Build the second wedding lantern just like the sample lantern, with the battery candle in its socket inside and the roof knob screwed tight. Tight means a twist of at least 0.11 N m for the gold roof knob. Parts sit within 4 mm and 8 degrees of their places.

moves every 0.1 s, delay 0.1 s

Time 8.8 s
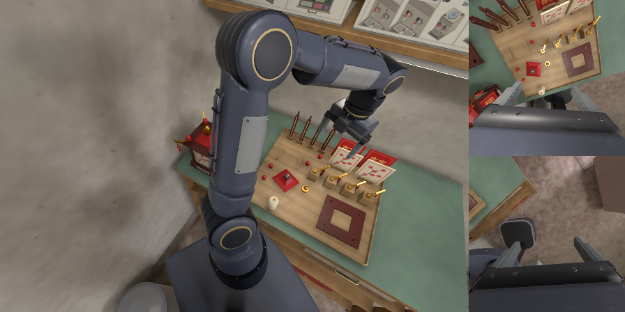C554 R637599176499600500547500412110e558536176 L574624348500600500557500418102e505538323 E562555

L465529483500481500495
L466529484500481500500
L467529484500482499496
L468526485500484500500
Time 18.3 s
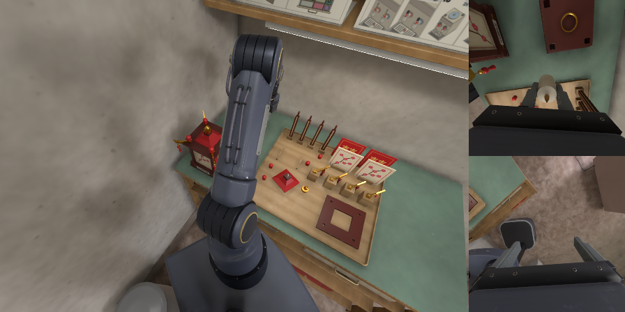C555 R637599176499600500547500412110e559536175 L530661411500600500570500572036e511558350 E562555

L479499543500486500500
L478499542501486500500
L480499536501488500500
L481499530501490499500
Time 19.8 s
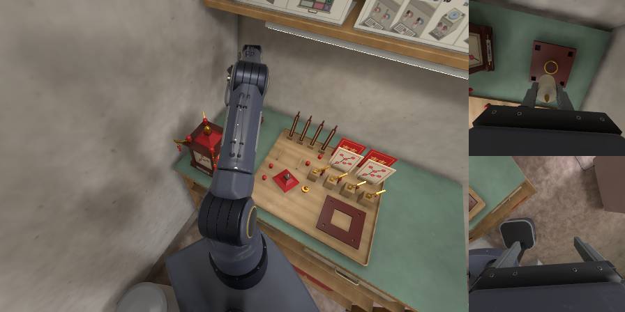C555 R637599176499600499547500412110e559536175 L515661439500600500543500590036e509580365 E562555

hold
L498505502
L497512506
L496521509
L496525509501500500500
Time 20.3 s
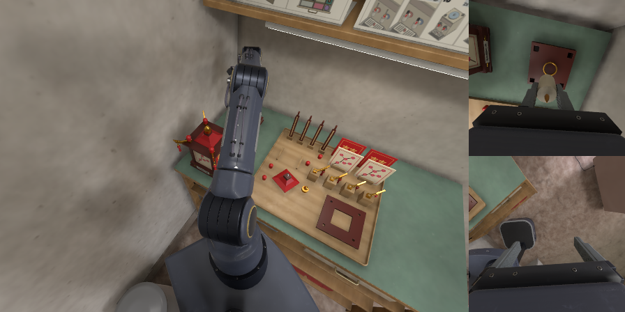C555 R637599176499600500547500412110e559536175 L515664441500600500543500590036e509582366 E562555

L497527506
L499527502
L499525500
L500521500
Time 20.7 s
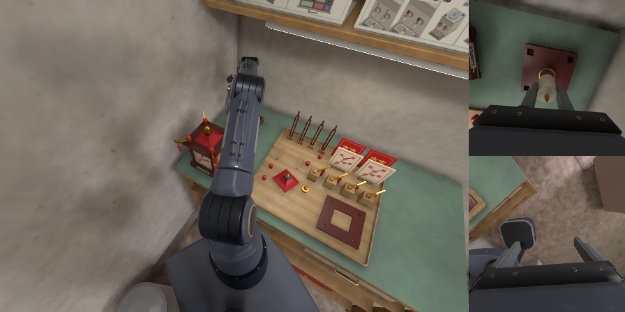C555 R637599176499600499547500412110e559536175 L514676443500600500543500590036e508591369 E562555

L500515499
L500509499
hold
hold
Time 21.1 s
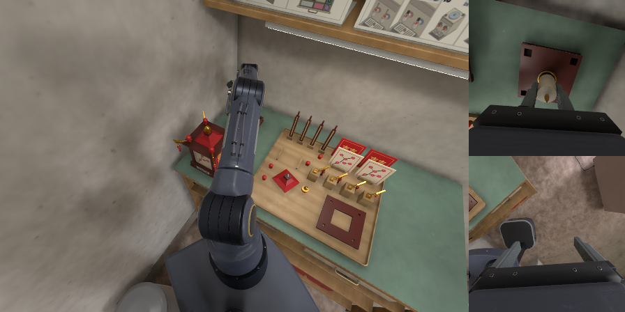C555 R637599176499600499547500412110e559536175 L514682443500600500543500590036e509595370 E562555

hold
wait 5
L499502499
L499505499500499499500
L499506499
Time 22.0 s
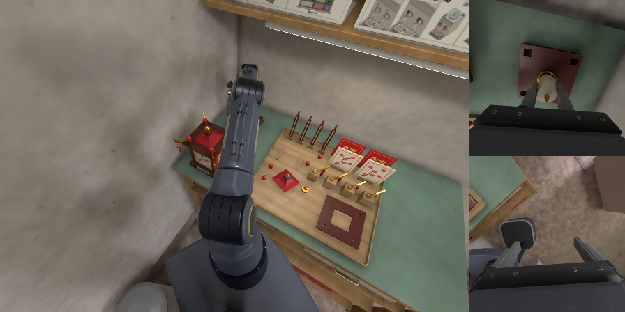C555 R637599176499600499547500412110e559536175 L514682443500600500543500590036e509595370 E562555

L499504499
L500503499
L500503499
L499502499
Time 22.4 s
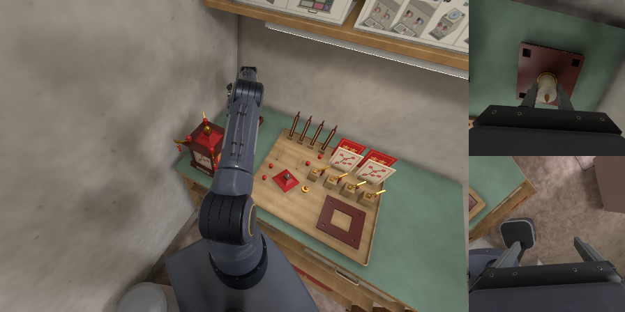C555 R637599176499600499547500412110e559536175 L514685443501600500543499590036e508597371 E562555

L499502499
L499502499
L499503499
L499504499
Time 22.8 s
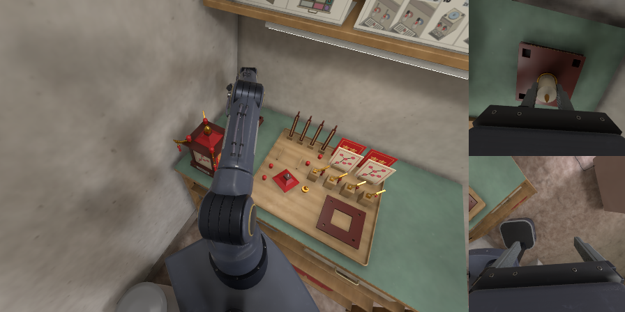C555 R637599176499600500547500412110e559536175 L514685444501600500543499590036e508598371 E562555

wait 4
L499502499
L499500499
L499498499
L499497499
hold
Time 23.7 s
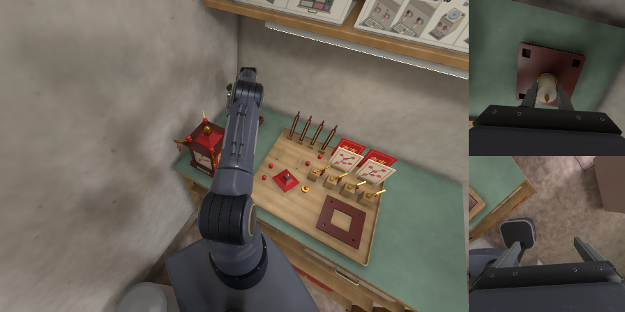C555 R637599176499600499547500412110e559536175 L514685444501600500543499590036e508598371 E562555

hold
L500498499
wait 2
L500501499500500500490
L500504499
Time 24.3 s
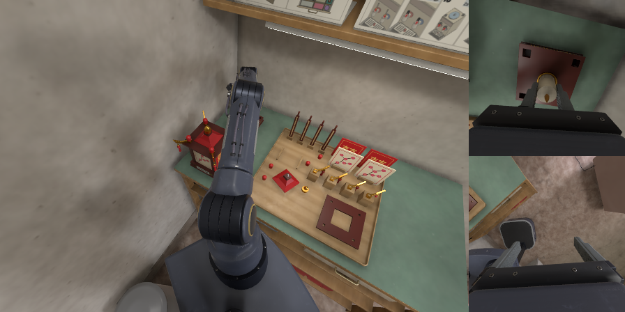C555 R637599176499600499547500412110e559536175 L514685444501600500543499590036e508597371 E562555

L500505498
L499505499
L499507499
L499509499
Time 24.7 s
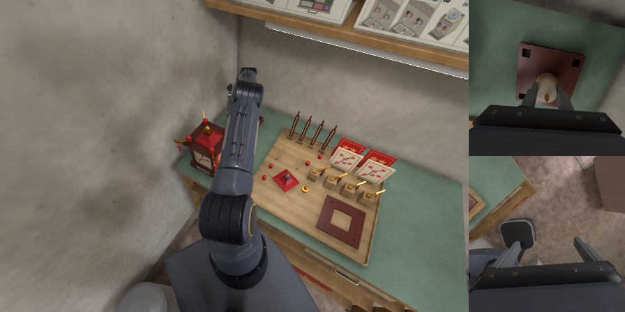C554 R637599176499600500547500412110e559536176 L514685444501600500543499590035e508598371 E562555

hold
hold
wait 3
L499506498
L499503498
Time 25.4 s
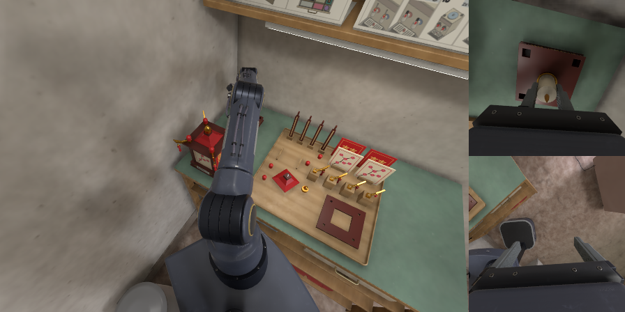C554 R637600176499600500547500412110e559536176 L514685444500600501543499590035e508599372 E562555

L499500498
L499497498
hold
L500497499
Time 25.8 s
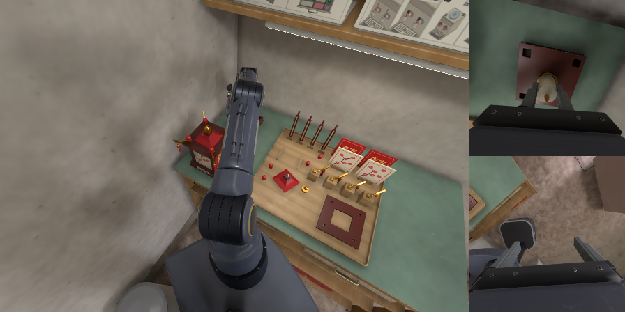C555 R637599176499600499547500412110e559536175 L514685443501600500543500590035e508597371 E562555

hold
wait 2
L499500499
L499501500500500500527
L500501500
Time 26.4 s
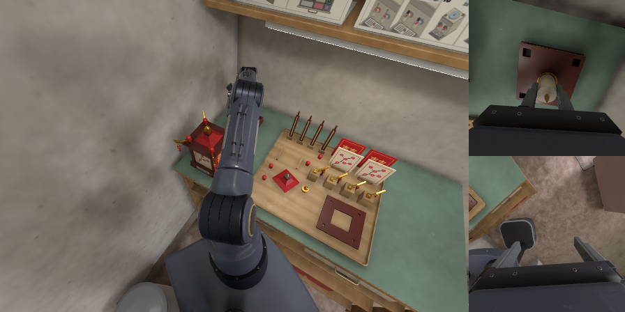C555 R637599176499600499547500412110e559536175 L514685443501600500543500590035e508597371 E562555

L500500499
hold
hold
hold
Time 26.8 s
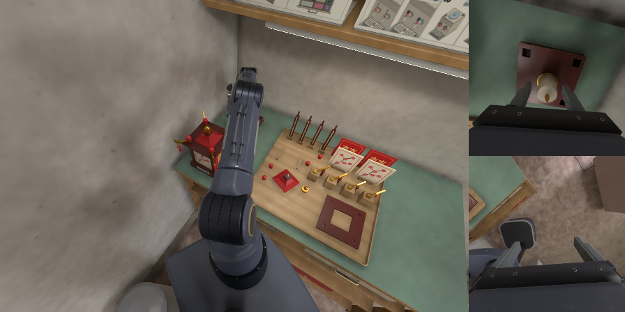C555 R637599176499600499547500412110e559536175 L514685443501600500543500590062e508598371 E562555

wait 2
L500484498501504501500
L501469498501508502500
L502460497502512503500
L504463494502514503500
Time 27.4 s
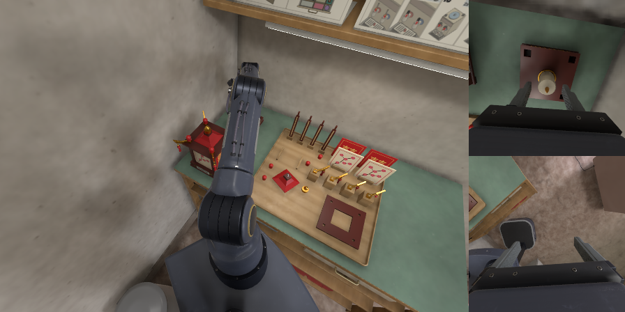C555 R637599176499600499547500412110e559536175 L515676443498600502551499586062e509590369 E562555

L507468492503517503500
L511475490503519502500
L515482488502519502500
L517484487502518502500
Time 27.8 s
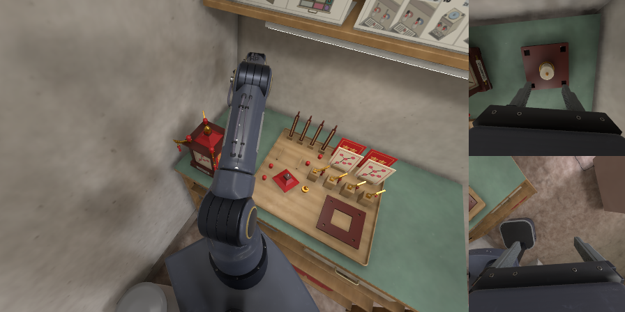C555 R637599176499600499547500412110e559536175 L519665440496600506571498570062e511578364 E562555

L520485486503519502500
L521486485503519502478
L523488484503519502500
L523489484503519502500
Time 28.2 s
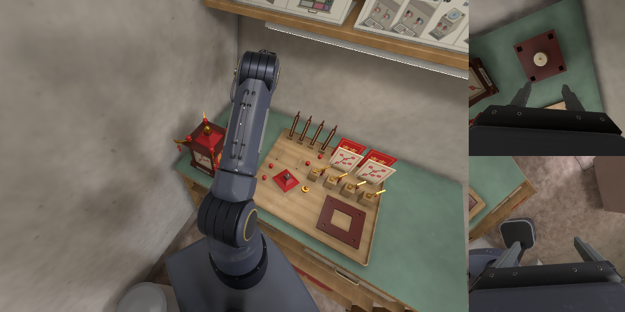C555 R637599176499600499547500412110e559536175 L526661435495599511586498551062e513571359 E562555

L524490484503519502500
L524491485503519502500
L523492486503518502500
L523492487504518501500
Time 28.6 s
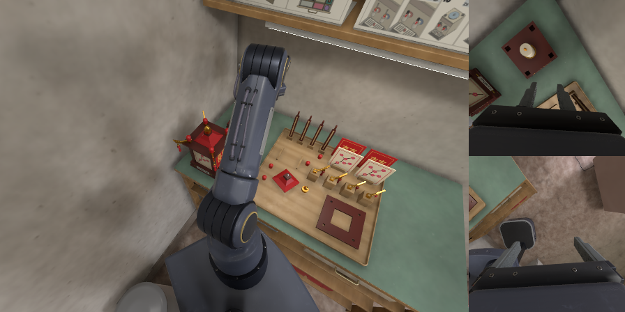C555 R637599176499600499547500412110e559536175 L536657429496599517597499526040e515564354 E562555

L524491486504519500500
L525491486504519499500
L525492486504518499500
L525493486504518500500
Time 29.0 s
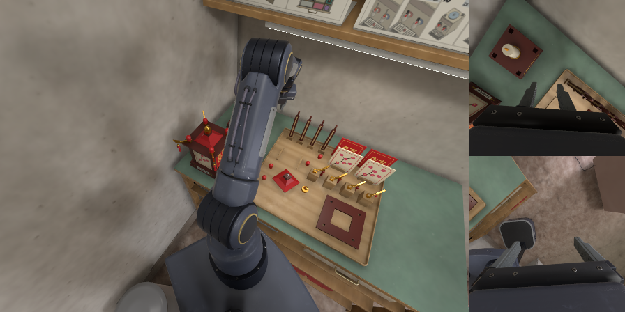C555 R637599176499600499547500412110e559536175 L546654424501597523600499499040e516559349 E562555

L525494485504519500500
L525495485504519499500
L524497486504519499500
L524499488504518499500
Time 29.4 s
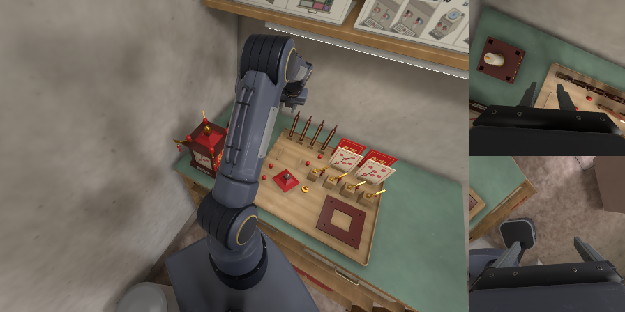C555 R637599176499600499547500412110e558536175 L557652418509596527596499473040e515556346 E562555

L524508495504516499500
L523516501503514499500
L517517505502510499500
L512513504501506499500
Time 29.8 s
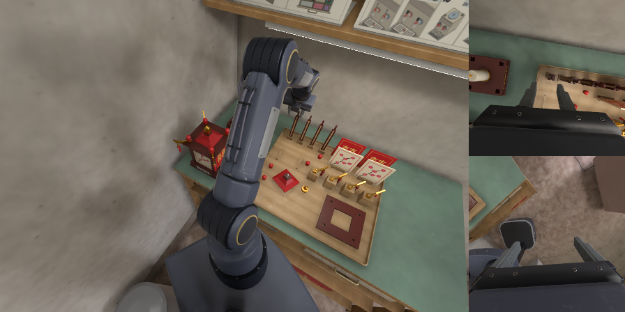C555 R637599176499600500547500412110e558536175 L567656417516594529588500452040e517557347 E562555

L505505502501503499500
hold
L499499499
hold
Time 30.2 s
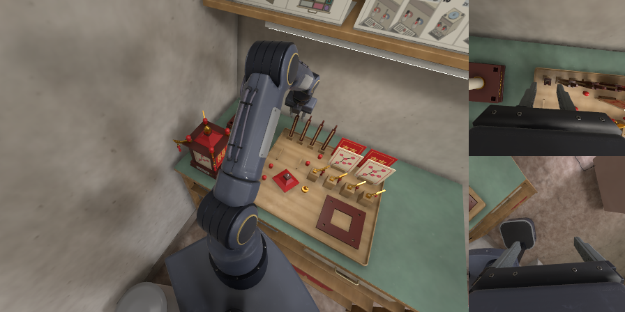C555 R637599176499600500547500412110e558536175 L569658418518594529586500449040e518560349 E562555

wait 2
L500504501
L502509503
L503514505
L503517505
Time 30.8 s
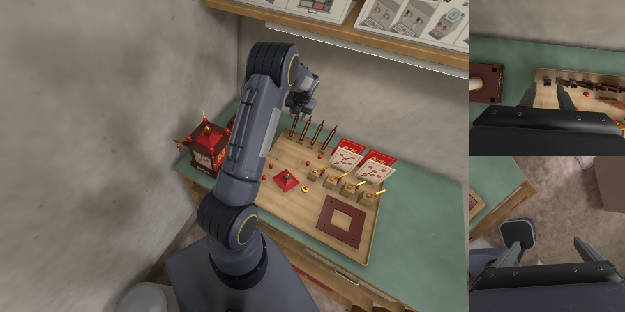C555 R637599176499600500547500412110e558536175 L570660418518594529586500449040e519561350 E562555

L503518506
L504518506
L504516506
L502514504
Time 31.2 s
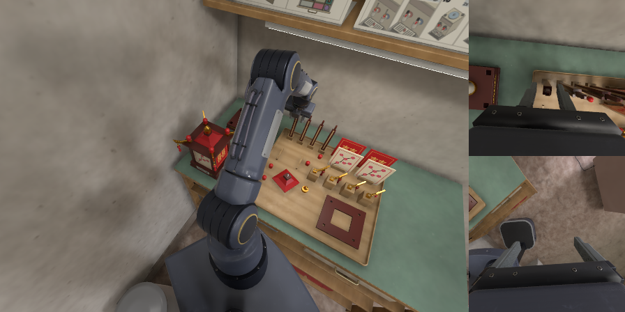C555 R637599176499600500547500412110e558536175 L571668421518594529586500449040e522567353 E562555

L501509503
L500505502
L500502501
hold
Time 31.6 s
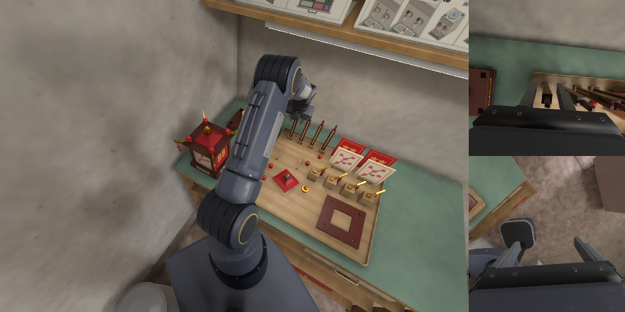C555 R637599176499600500547500412110e558536175 L572672422518594529586500449040e524570355 E562555

hold
L500499499500500500460
hold
hold
hold
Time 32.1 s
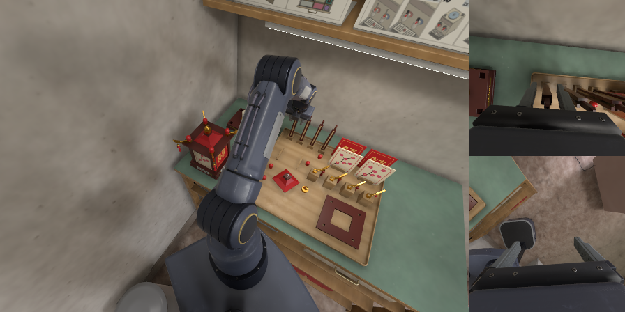C555 R637599176499600500547500412110e558536175 L573673423518594529586500449040e524571355 E562555

hold
hold
hold
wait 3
L499488499
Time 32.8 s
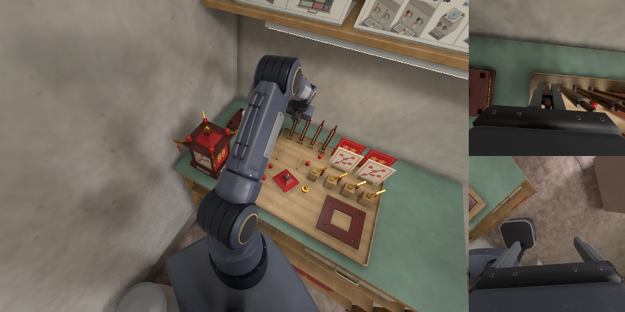C555 R637599176499600500547500412110e558536175 L572673423518594529586500449015e524571355 E562555

L498476500
L492467506
L484468512
L476479518
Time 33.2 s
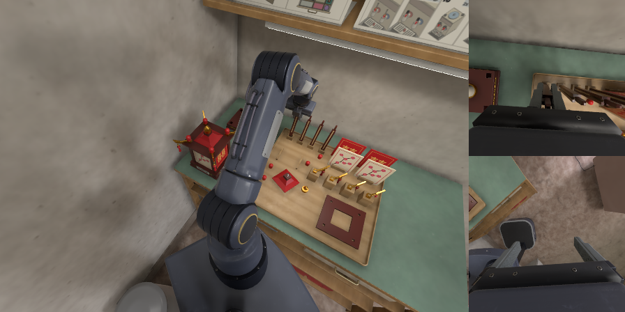C555 R636599176499600500547500412110e558536175 L571663424518594529586500449015e520566354 E562555

L471490522
L468498524
L465499526
L465500526
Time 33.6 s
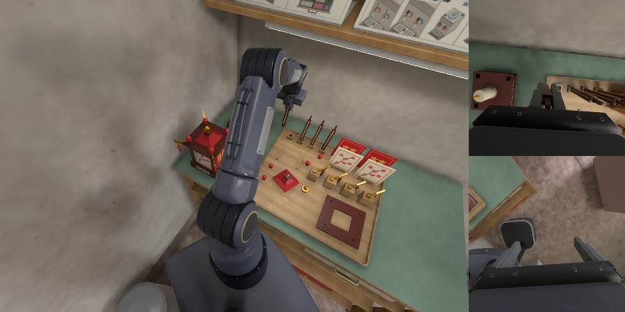C555 R637599176499600500547500412110e558536175 L559659433518594529586500449015e513568357 E562555

L464500527
L464499526
L464499525501501500500
L468502522
